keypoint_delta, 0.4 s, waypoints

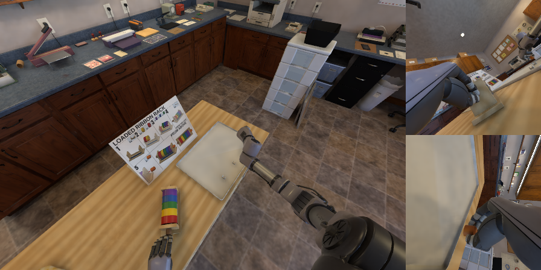R 276 751 576, 58 65 50, -65 0 76, 19, tips 14 30 124, 22 63 125, 5 65 125, -12 58 121, -31 59 109. L -135 745 43, -1 53 85, 1 85 -53, 0, tips 15 -41 124, 21 -51 125, 5 -49 125, -11 -51 122, -29 -52 110. Base. Head -42 52. Camera 806, 0 79 61, 100 0 0

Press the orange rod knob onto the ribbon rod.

R494496496486504509505505487t503518494i499488496m500494498r500500500l500500500 L500500500500504498500496503t501496499i500503499m500500500r499499500l500500500
